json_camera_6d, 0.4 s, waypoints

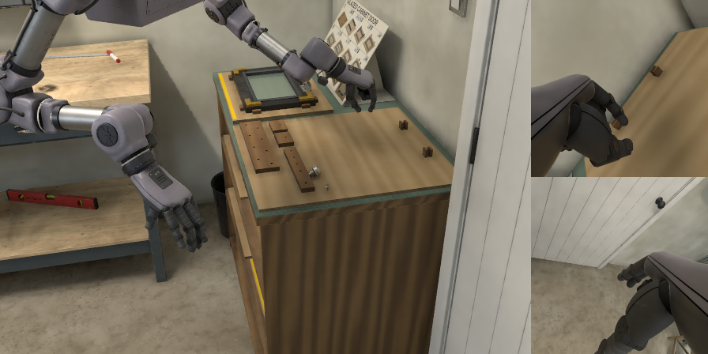R -175 105 1158, -2 90 44, 89 21 -40, 96, tips 15 -12 123, 26 105 124, 5 106 125, -16 106 122, -40 102 103. L 291 -205 1769, 25 76 60, -96 12 24, 8, tips 15 -30 124, 22 -63 125, 5 -44 74, -11 -40 66, -27 -38 59. Base. Camera 843, -4 -86 -51
{"right": {"position": [-0.175, 0.105, 1.158], "rotation": [0.450, -0.382, 0.807, 0.893, 0.211, -0.399], "gripper": 0.096, "thumb": [0.015, -0.012, 0.123], "index": [0.026, 0.105, 0.124], "middle": [0.005, 0.106, 0.125], "ring": [-0.016, 0.106, 0.122], "little": [-0.040, 0.102, 0.103]}, "left": {"position": [0.291, -0.205, 1.769], "rotation": [-0.114, 0.636, -0.763, -0.963, 0.119, 0.243], "gripper": 0.008, "thumb": [0.015, -0.030, 0.124], "index": [0.022, -0.063, 0.125], "middle": [0.005, -0.044, 0.074], "ring": [-0.011, -0.040, 0.066], "little": [-0.027, -0.038, 0.059]}, "base": [0.000, 0.000, 0.000]}

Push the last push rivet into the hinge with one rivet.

{"right": {"position": [-0.175, 0.105, 1.158], "rotation": [0.451, -0.383, 0.806, 0.893, 0.211, -0.399], "gripper": 0.096, "thumb": [0.015, -0.012, 0.123], "index": [0.026, 0.105, 0.124], "middle": [0.005, 0.106, 0.125], "ring": [-0.016, 0.106, 0.122], "little": [-0.040, 0.102, 0.103]}, "left": {"position": [0.270, -0.160, 1.709], "rotation": [-0.540, 0.552, -0.635, -0.806, -0.123, 0.579], "gripper": 0.008, "thumb": [0.014, -0.030, 0.124], "index": [0.022, -0.064, 0.125], "middle": [0.005, -0.044, 0.074], "ring": [-0.012, -0.040, 0.065], "little": [-0.027, -0.038, 0.059]}, "base": [0.000, 0.000, 0.000]}
